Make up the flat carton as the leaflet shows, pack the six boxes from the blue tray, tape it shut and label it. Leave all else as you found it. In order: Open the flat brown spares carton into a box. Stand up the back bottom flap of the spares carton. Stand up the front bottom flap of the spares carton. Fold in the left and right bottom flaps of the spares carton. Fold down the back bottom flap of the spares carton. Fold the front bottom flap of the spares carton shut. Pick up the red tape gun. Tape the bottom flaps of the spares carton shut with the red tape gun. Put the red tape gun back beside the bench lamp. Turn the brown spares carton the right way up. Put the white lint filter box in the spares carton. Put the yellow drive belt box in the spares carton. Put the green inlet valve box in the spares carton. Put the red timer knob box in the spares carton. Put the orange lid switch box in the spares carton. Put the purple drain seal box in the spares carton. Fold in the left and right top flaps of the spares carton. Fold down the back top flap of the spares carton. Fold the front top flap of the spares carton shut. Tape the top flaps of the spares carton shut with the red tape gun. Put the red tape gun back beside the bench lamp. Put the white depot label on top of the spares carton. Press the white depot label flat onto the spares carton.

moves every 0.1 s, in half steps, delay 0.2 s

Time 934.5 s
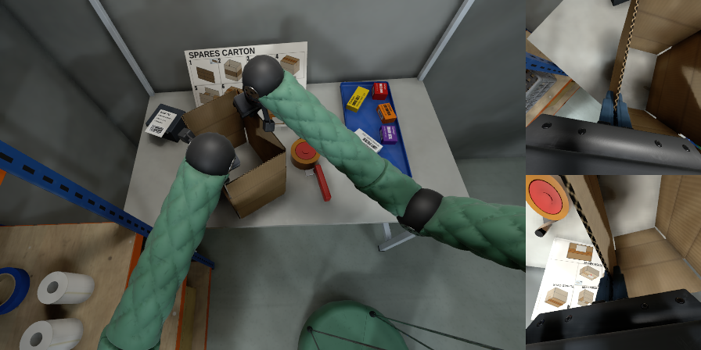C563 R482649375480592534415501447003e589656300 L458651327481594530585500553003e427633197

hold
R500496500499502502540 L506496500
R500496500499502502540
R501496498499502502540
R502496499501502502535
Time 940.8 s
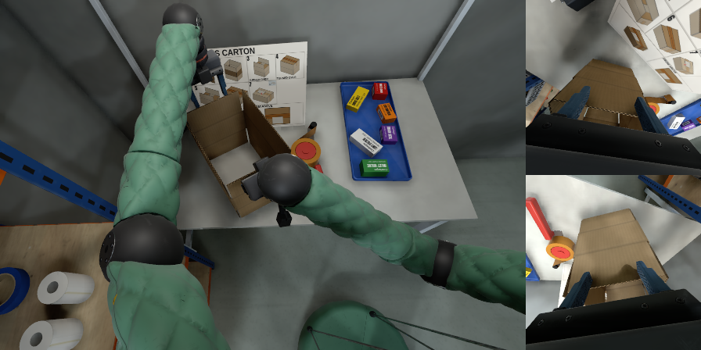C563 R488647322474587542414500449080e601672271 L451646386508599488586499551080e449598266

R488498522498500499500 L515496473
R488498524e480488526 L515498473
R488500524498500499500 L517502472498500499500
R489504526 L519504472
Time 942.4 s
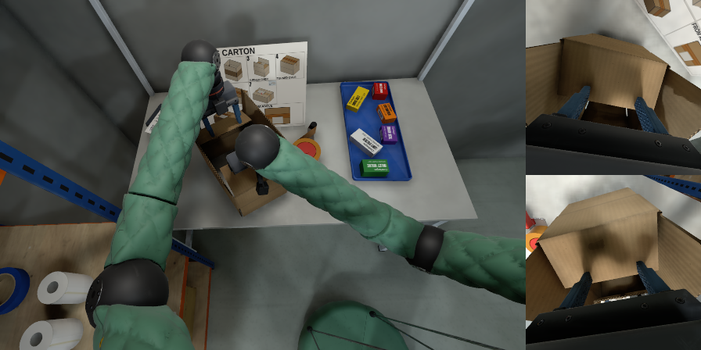C563 R478657340478591536414500449080e593667279 L461656368510598484586499550080e441609251

R499526504498500499500 L507530494498500499500
R501526504 L503534495
R503524503498502499500 L501530498
R504520501 L501522498498500501500
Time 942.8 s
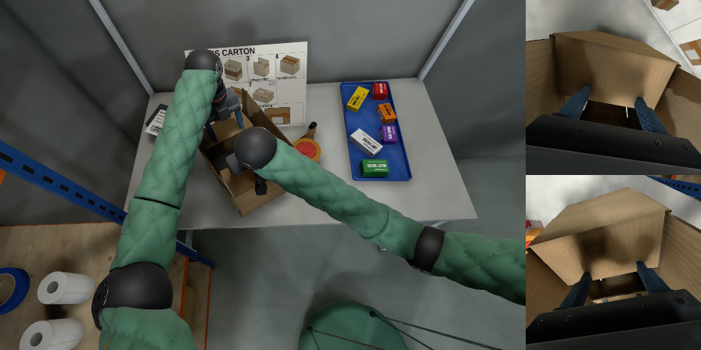C563 R477662341479591535414499449080e593667279 L462662366511598483586499551080e442612250

R506514498 L502514499
R506508498 L502508499
hold
R504502499
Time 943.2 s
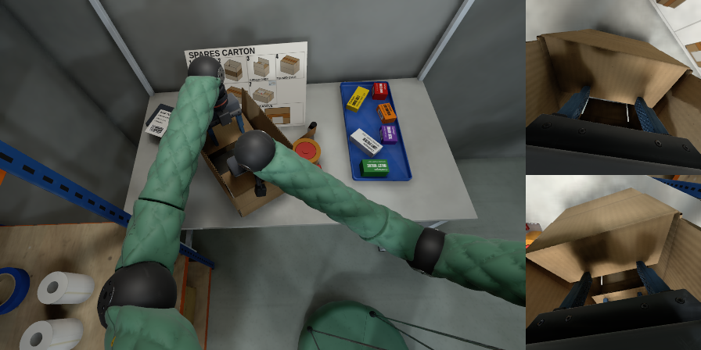C563 R477666341480592534414500450079e594668278 L462666366511598482586500551080e443613250

hold
hold
R504492499 L502490499
R504482499 L503480497502500499500
R505468495502500501500 L502466499
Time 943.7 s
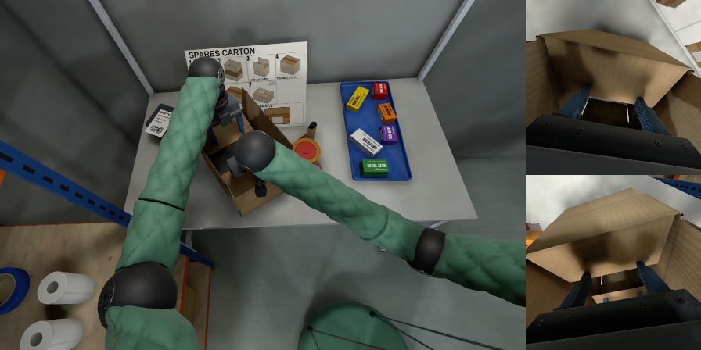C563 R477666341480592534414500450080e594668278 L462667366511598482586500551080e443613250

R506460492505500503500 L501458504502500501500
R506458492 L498454509
R508466492502500501500 L496462509502500501500
R508474492502500501500 L496470509
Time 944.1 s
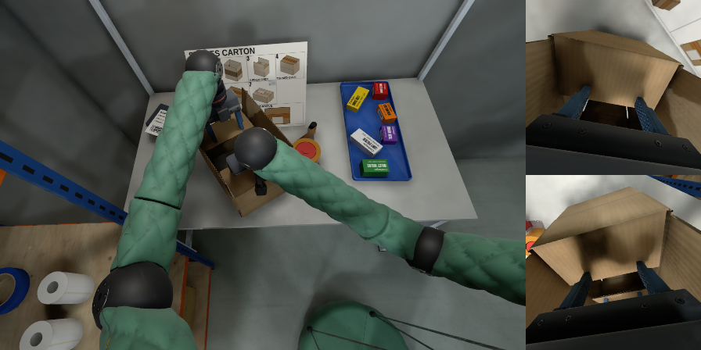C563 R478660341479591536414500450080e593667279 L462659367511598484586499551080e441611250

R507482494502500501500 L498480507
R505488496 L501488504
L502494501
hold
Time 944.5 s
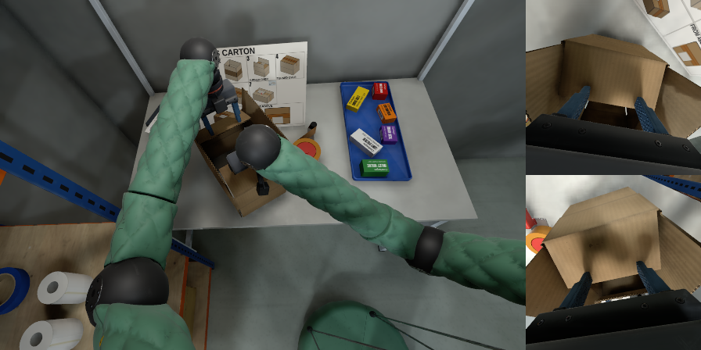C563 R479655339478590537414500449080e593667279 L461654369510598484586499551080e441609251

hold
R499504504500496500500 L501504496500496500500
R497512511498492501500 L500512492500492500500
R497522513498494499500 L503524489
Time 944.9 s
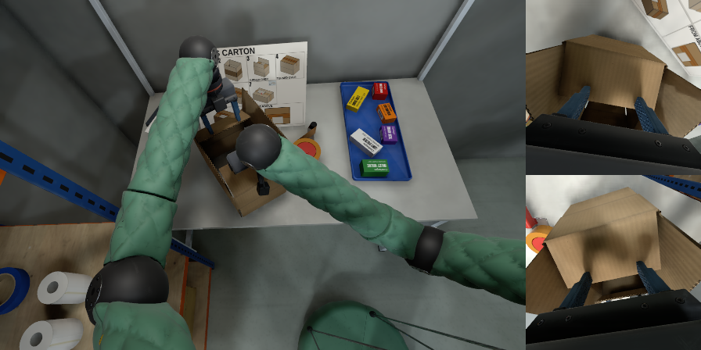C563 R479655339478590537414500449080e593667279 L461654369510598484586499551080e441608252

R497526511498498499500e498494515 L509530487498498499500
R498530507498500499500 L509534489
R500530506498500499500 L506532492
R502532501498500499500 L505532496498500499500
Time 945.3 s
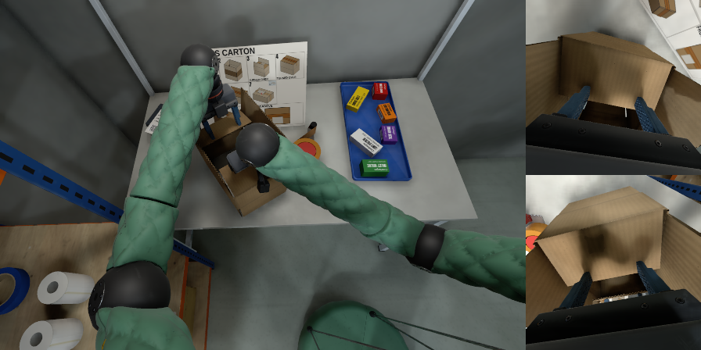C563 R477659342477591535416500446080e594667280 L461659367511598484584499554080e441611250

R503532497498500499500 L504530499
R505534495497500497500 L501530504
R506534492495500497500 L500530506498500499500
R507534490 L496530509
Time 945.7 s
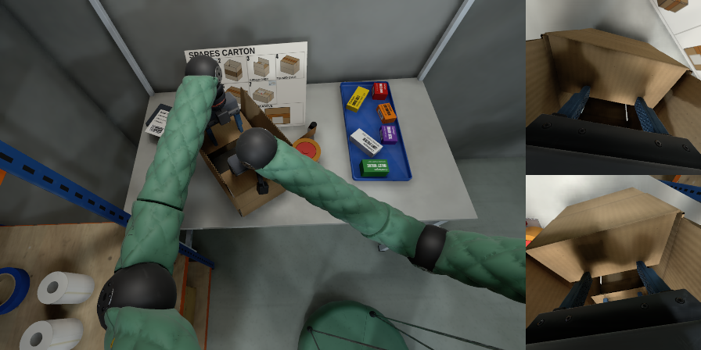C563 R477666342478592533416500446080e595667279 L461666366512598482584499554080e443614250

R509532489498500499500 L497530511
R509526489498500499500 L494524510500500500500
R511520487498500499500 L494520510499500498500
R509514487498500499500 L496512509
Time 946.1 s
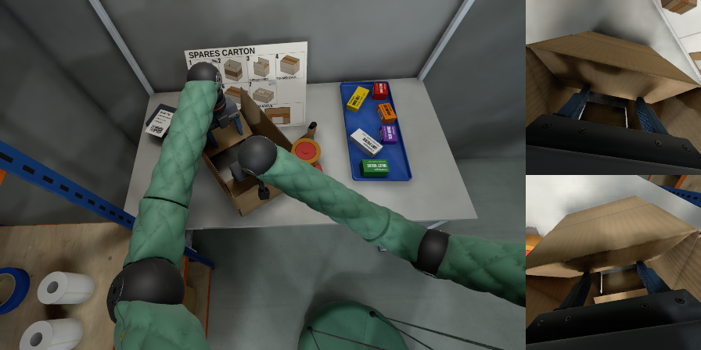C563 R478673340480593531416500446080e597669277 L460673368513597481584499554080e446614252

R507510490 L500506506
R505504495
hold
R499492504 L505492495
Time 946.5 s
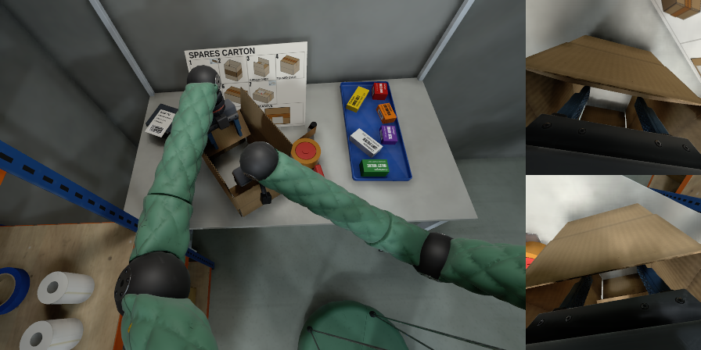C563 R479677338481593530416500446080e598670275 L459677370514597480584499554080e448614254

R496484507501500502500 L506486490
R494474510502500501500 L509476487501500502500
R495468512502500501500 L512468484502500501500
R495462512503500503500 L510464485502500501500
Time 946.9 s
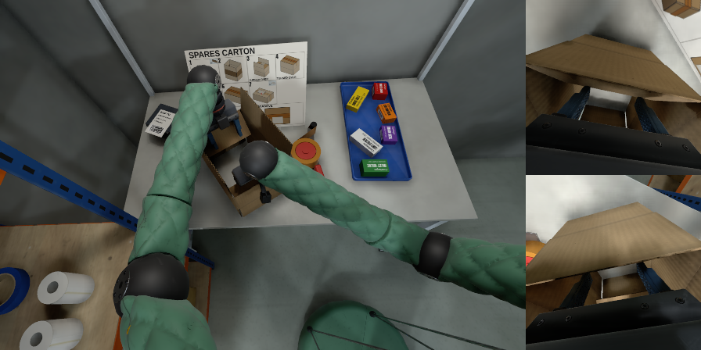C563 R479676339480593530416500446080e597669276 L459675369514597480584499554080e446614252

R494460510503500503500 L509464487502500501500
R499460504505500503500 L508462492502502501500
R502462501 L507464494e494482510
R504466499502500501500 L504466499502500501500
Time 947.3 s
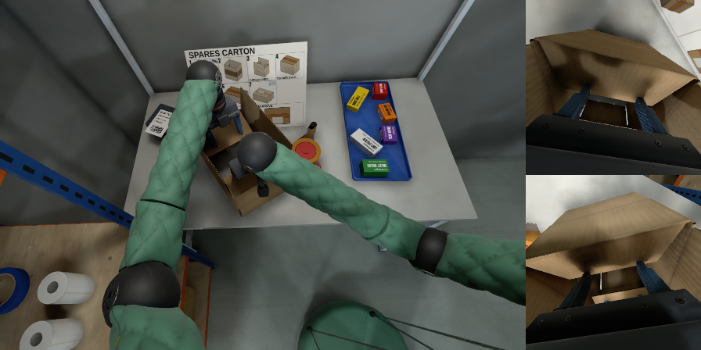C563 R477669342479592532416500446080e595668278 L461668367512598482584499554080e444614250

R503472497502500501500 L500470500
R503478497 L502476501
R501484498 L502484501
R502490499 L504490501
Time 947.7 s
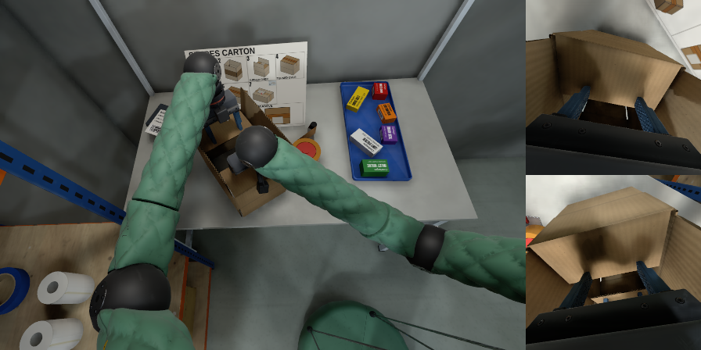C563 R477662342478591534416500446080e594667280 L461662366511598484584499554080e441612249

hold
hold
hold
R504488499501500502460 L502482499500500500530
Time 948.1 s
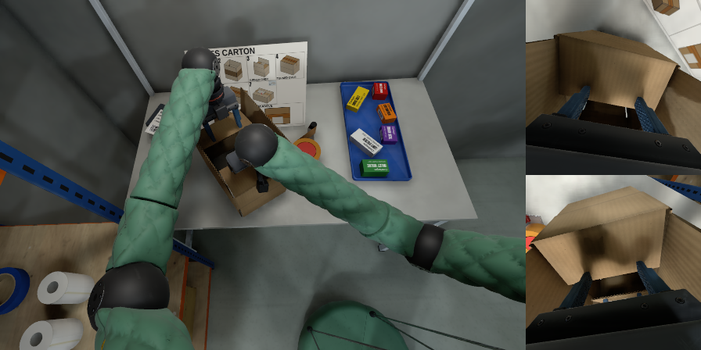C563 R477660342478591535416500446080e593667280 L461660367512598484584499554080e441611249

R503474497501500502460 L502464499
R503460497500500500460 L502442501e495468518
R506450498500500500460 L502428501501498502500e485448521
R506446498500500500460 L503430497501492502500e484452517
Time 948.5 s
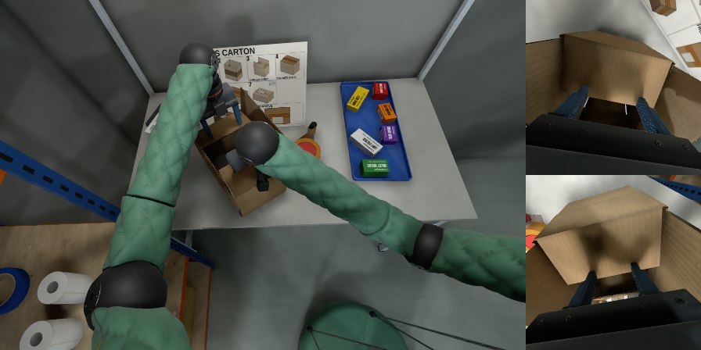C563 R477657341477591535416499446050e593667280 L461655367512598483584499554097e440610250

R506444498 L502442493501484502500e482458511
R505444496 L501468489501474502500e484470502
R505442496 L499478490501466504500
R514454506496500501500 L503490487501464504500
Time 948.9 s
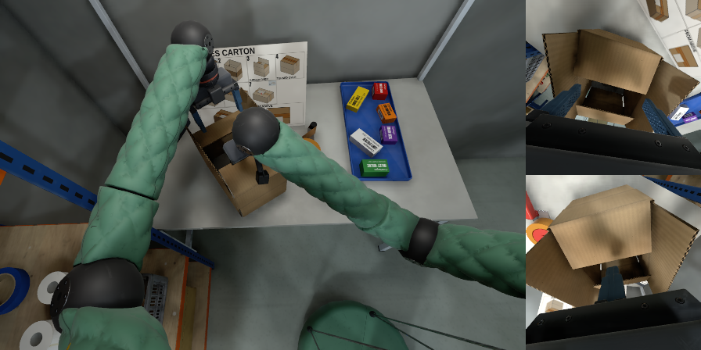C563 R478646341477591535416499446000e589664283 L461643366511598485579500561110e434601250

R526466518492500502500 L503490487502462506500
R533478528489498505500 L503490487500462506500
R536490533489498505500 L503490489499464504500
R539494537487498504500 L501490487501464504500
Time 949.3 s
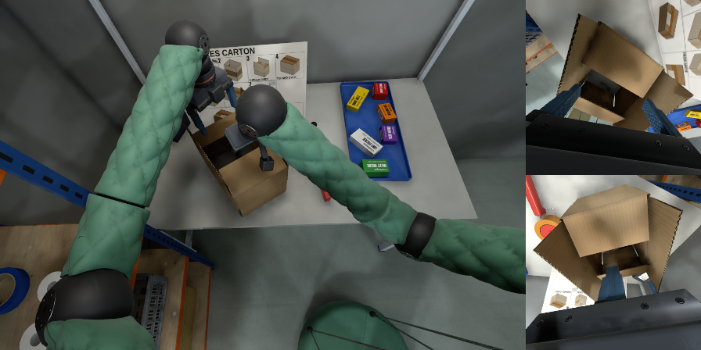C563 R481637344476592531416496446000e586662286 L460640364511599489559502580110e431601246

R539494537487498504500e508494523 L500488485502462506500
R535494536487500506500 L500490485502462506500
R534494534487500506500 L501490487501464504500
R534492532487498504500 L502494485501464504500
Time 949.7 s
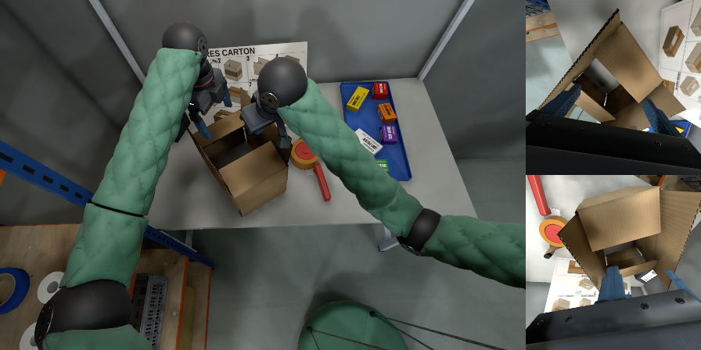C563 R489636352472594522417488445000e589662289 L460639361510599493535503594110e430603243

R537492535487498504500 L503498482502462506500
R532494539487498506500 L505500482500464506500e494500493
R524496541487498506500 L505500482499464504500e484478494
R509500545487498504500 L503498482501464504500
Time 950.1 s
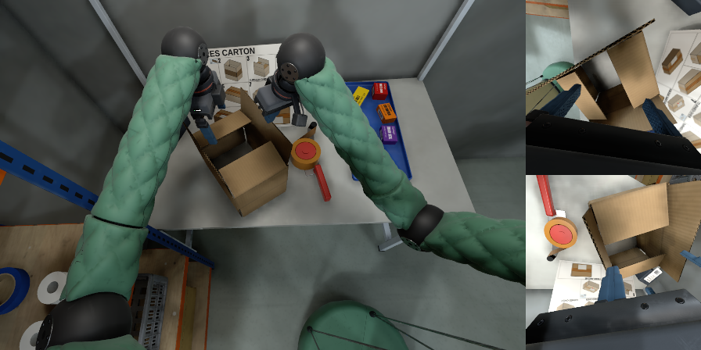C563 R496635361468594510419478446000e590661292 L460639357508600497504503600110e428606238

R495502547487498504500 L503500481502464506500
R490504544489500505500 L505504482502464506500
R490502546489500505500 L503502482501462504500
R493502548487498506500 L505500480501462504500
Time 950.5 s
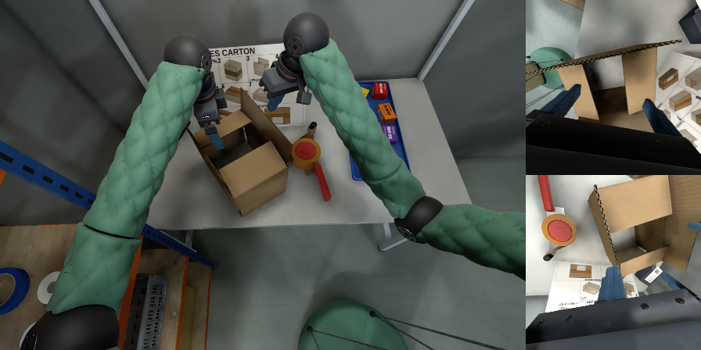C563 R496636369466594501420471447000e588657296 L460639354505600499479502598110e425605235

R492504546489498505500 L505504480500464506500
R491516534491500505500 L503516482499470504500
R488528518494500502500 L501532487501478504500
R491532505498500501500 L499544490501488502500
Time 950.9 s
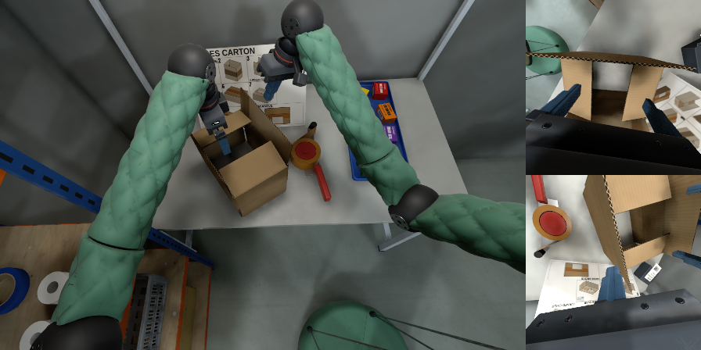C563 R493638380462592492422464450000e584653301 L460641350501600501453500588110e425609231

R493530496 L496548493e506514498
R496526493 L497538497
R499516496 L499524496500500500500
R499506498 L504512499
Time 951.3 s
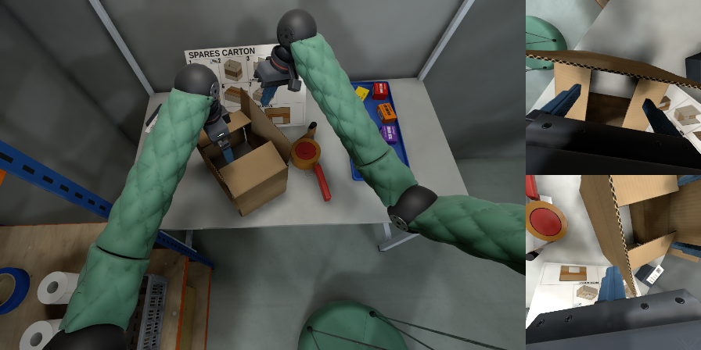C563 R490645380462592490422462450000e583653300 L459651349500600501446499584110e426613228

hold
hold
hold
L501502498
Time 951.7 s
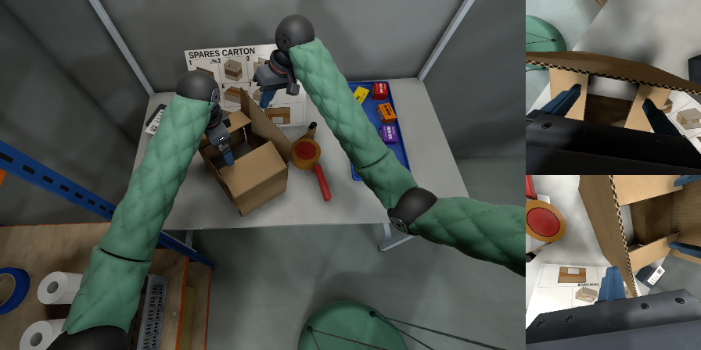C563 R490647380462592491422463450000e584654300 L459653349500600501446499584110e426614227

L501508498
L504518499
L504526501
L504530499
L501530498
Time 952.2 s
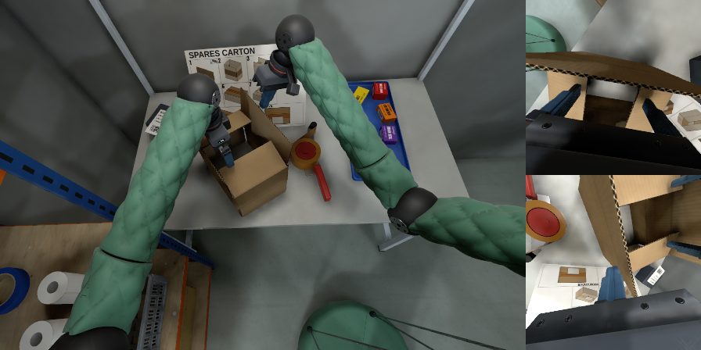C563 R490647380462592491422463450000e584654300 L459656348500600501447499584110e427615227

L501530498
L501530498
L502526499
L502522499
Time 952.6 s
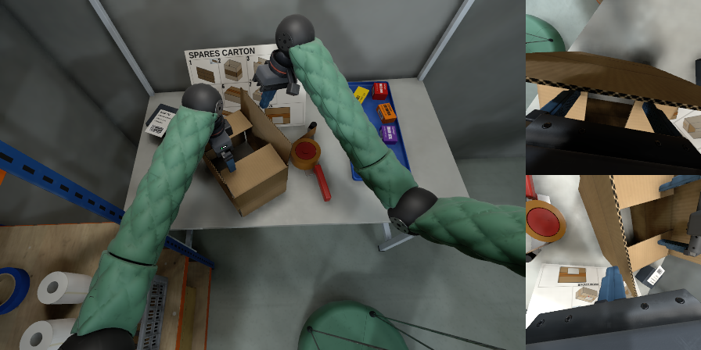C563 R490647380462592491422463450000e584654300 L459664348500600501446499584110e428618225

L504516499
L504510499
R494496493
R484494486
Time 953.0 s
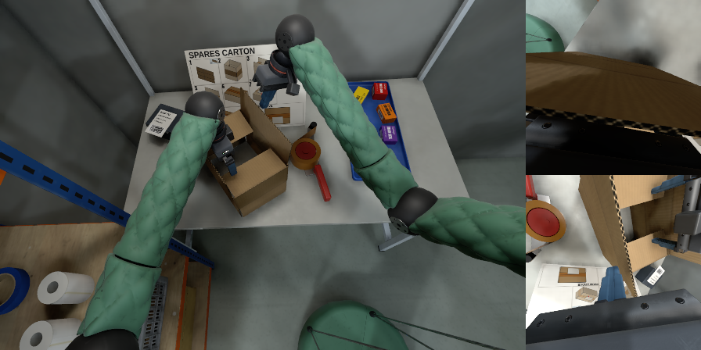C563 R490647380462592491422463450000e584654300 L459668348500600501446499584110e429620225

R479490483
R479490483
R479492483497500505500
R476494482494500508500
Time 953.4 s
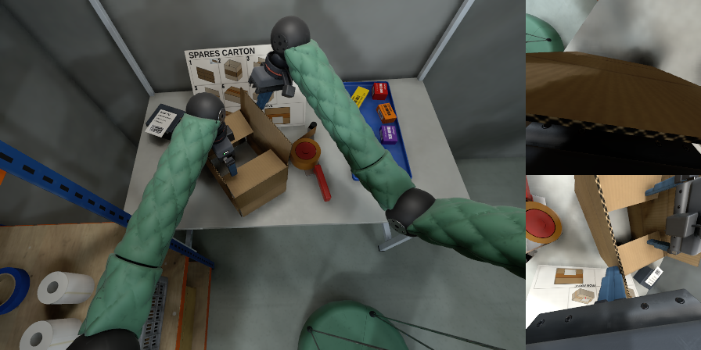C563 R487647378462592491422463450000e582654299 L459669348500600501446499584110e429620225

R474498482494500508500
R474500482496500507500
R476504482494500508500
R476510482494500510500
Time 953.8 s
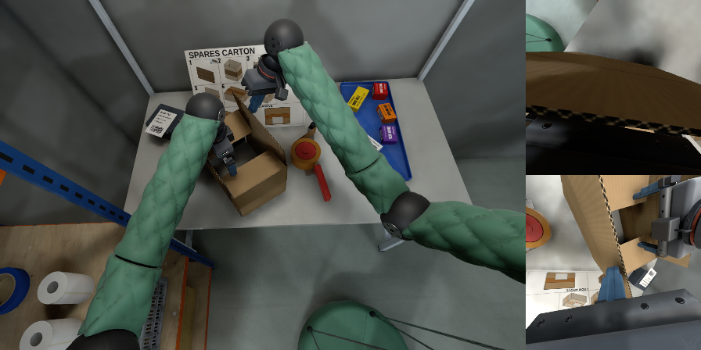C563 R481646374458590488423458451000e578653296 L459669348500600501446499584110e429620225

R479514483494498508500
R478516481494498508500
R478518481494500508500
R479524483496500507500
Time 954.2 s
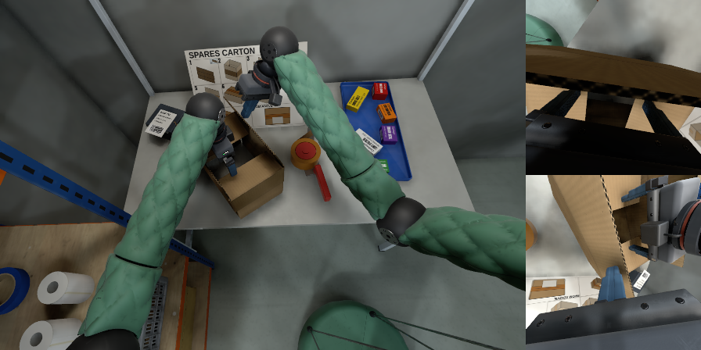C563 R475648371453587483427451453000e575654292 L459669348500600501446499584110e429620225

R482528486496500507500
R487528491494500508500
R490526494495500505500
R495522495497500505500
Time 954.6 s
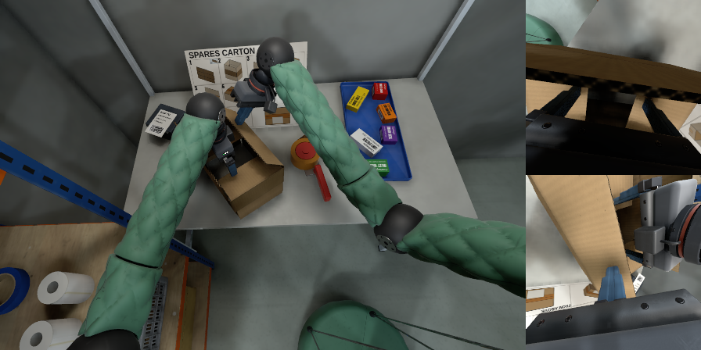C563 R471651368448583481429446454000e573655289 L459669348500600501446499584110e429620225

R497516497497500503500
R499512496
R501508498500500500500
hold
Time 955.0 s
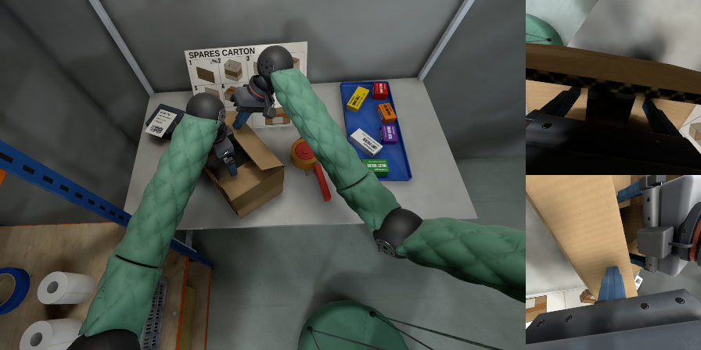C563 R469655367445580477432441457000e573656287 L459669348500600501447499584110e429620225

hold
R491516496493490498500
R481526493486478496500
R483530492484480496500
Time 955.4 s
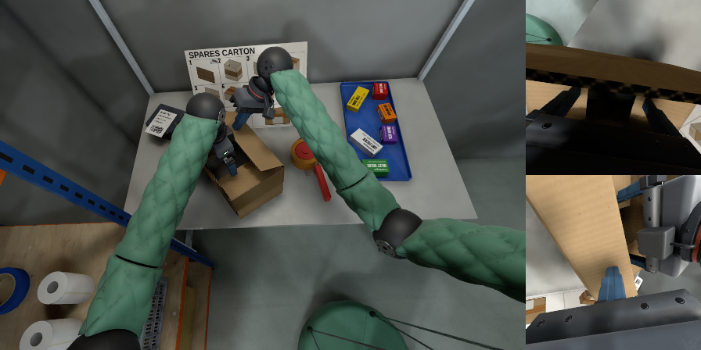C563 R469655367445580477432441456000e573656287 L459669348500600501447499584110e429620225

R492526494487488499500e495478533
R498522494488492501500e507484533
R501518496492494502500 L504494499
R501514498496496501500e502488522 L504478499
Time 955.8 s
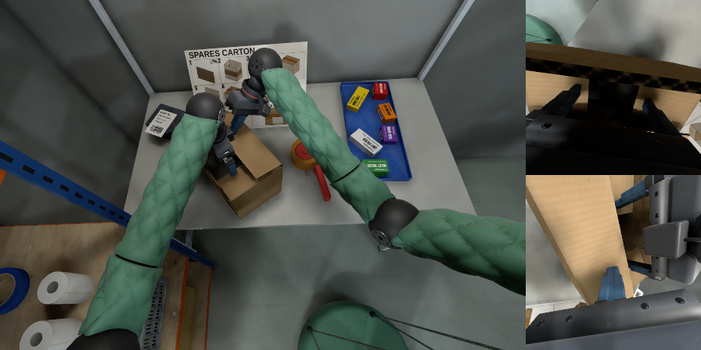C563 R465661366450578462436438454000e570652292 L459669348500600501447499585110e429620225

R501510498 L503460497
L503454497
L502454499
L502452499
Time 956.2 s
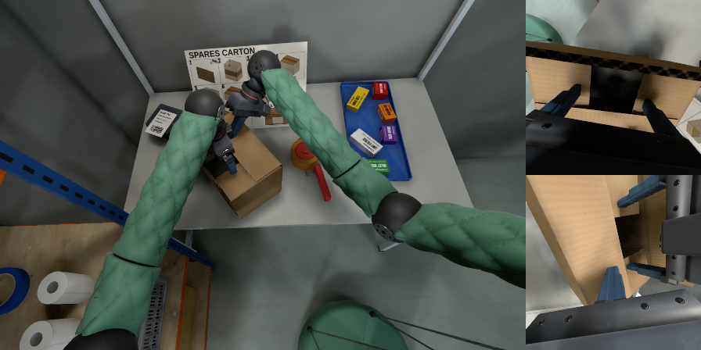C563 R465662365451576458438435455000e572651295 L459665348500600501447499584110e428619225

L504454499
L504470499
hold
hold
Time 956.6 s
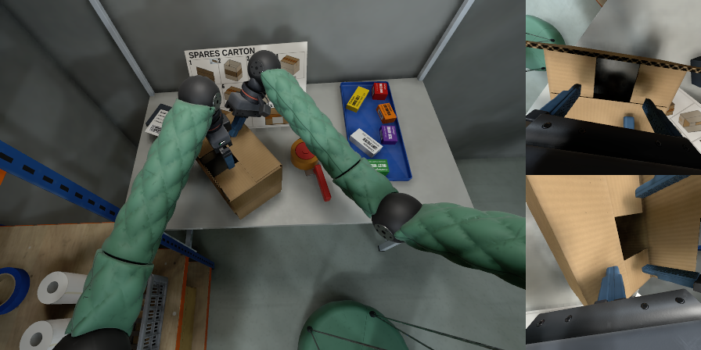C563 R465663365451576458438435455000e572651295 L459655348500600501446499584110e427616226

hold
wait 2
L502496501e526526511
Le549554511
Le561568510
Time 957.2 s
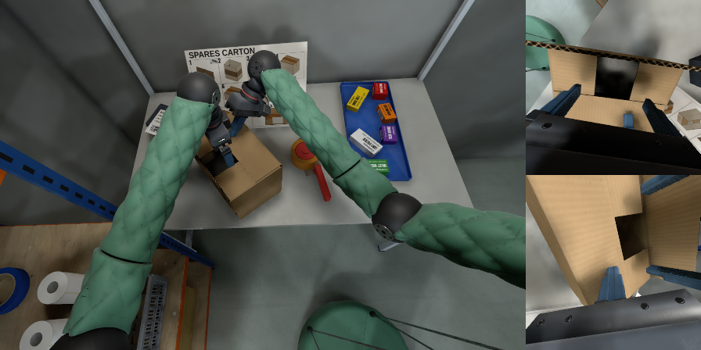C563 R465663365451576458438435455000e572651295 L459654348500600501446499584110e426615227

Le564564513
Le568562514
Le571556515
Le574554519
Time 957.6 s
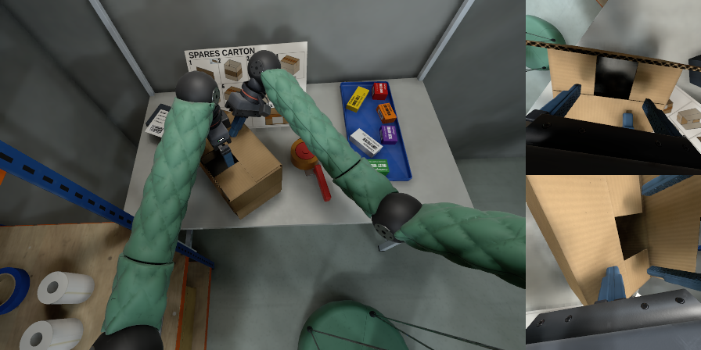C563 R465663365451576458438435455000e572651295 L459654348501600501446500584110e437628227

Le574548521
Le572542521
L504498499e555528520
hold
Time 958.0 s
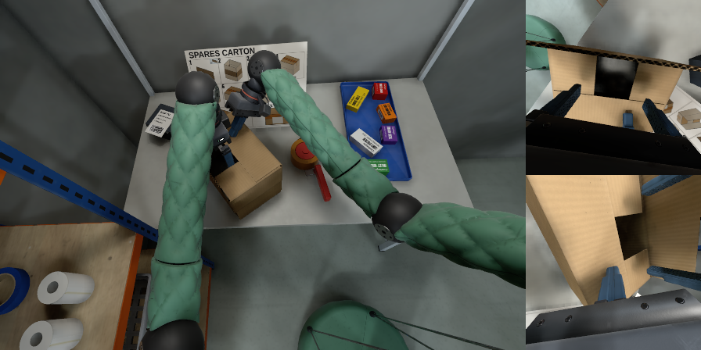C563 R465663365451576458438435455000e572651295 L459654348501600501446500584110e452641229

hold
hold
R503510497 L502490499502492501460
R503514497 L504480499505486503460e491490505
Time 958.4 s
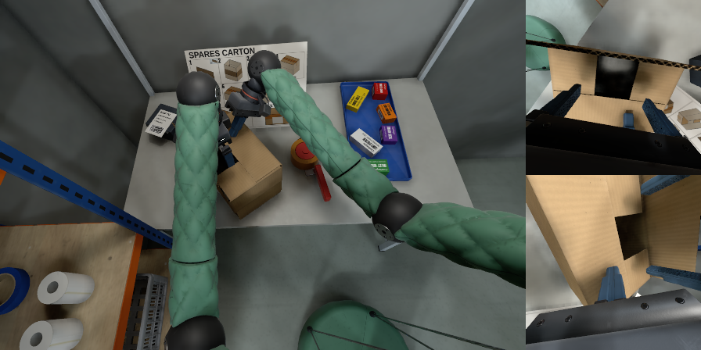C563 R465663365451576458439435455000e572651295 L459654348500600501447499584110e459645230

L504468499509476504460e471480500
L502458499512468505460e455472496
L502454499514466504472e453468495
L502454499514466504500e451464495
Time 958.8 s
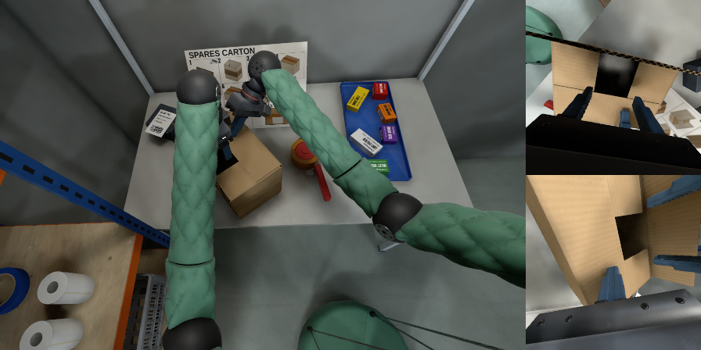C563 R465663365450576458439435455000e572651295 L459650348498600505438495578064e456643229

L503456497514466504500e451460497
L503456497514464504500e451458497
L502468493513466501500e454462492
L499476488512466499500e454464486
